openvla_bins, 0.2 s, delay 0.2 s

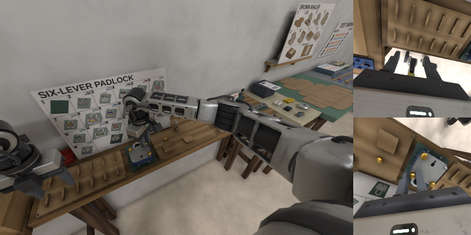R -130 103 553, 0 77 64, -38 59 -71, 20. L -345 199 380, 0 77 64, 88 -30 37, 61. Base. Camera 489, 0 -77 -64

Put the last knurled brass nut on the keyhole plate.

133 121 127 128 101 106 46 128 128 128 128 128 128 142 128 128 128
